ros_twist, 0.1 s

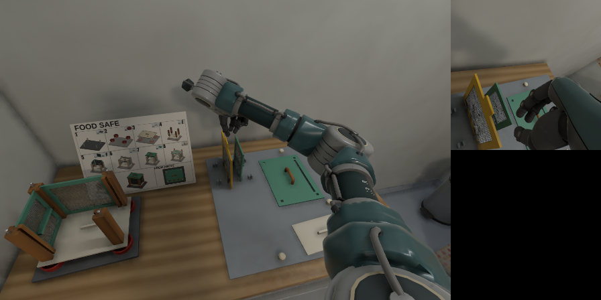R 590 -372 289, 0 0 -100, 31 -95 0, 12, tips 15 34 124, 24 60 126, 6 61 125, -10 41 66, -21 39 60. Base. Head -33 42. Camera 124 -51 724, 62 -40 -68, -54 -84 0

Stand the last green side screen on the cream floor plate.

twist: {linear: {x: 0.018, y: -0.042, z: -0.027}, angular: {x: 0.02, y: 0.00, z: -0.45}}
gripper: {position: 0.011}
thumb: {thumb_x: 0.000, thumb_y: 0.000, thumb_z: 0.000}
index: {index_x: 0.000, index_y: 0.000, index_z: 0.000}
middle: {middle_x: 0.000, middle_y: 0.000, middle_z: 0.000}
ring: {ring_x: 0.000, ring_y: 0.000, ring_z: 0.000}
little: {little_x: 0.000, little_y: 0.000, little_z: 0.000}
cmd_vel: {linear: {x: 0.000, y: 0.000}, angular: {z: 0.00}}
head: {pan: 0.00, tilt: 0.00}
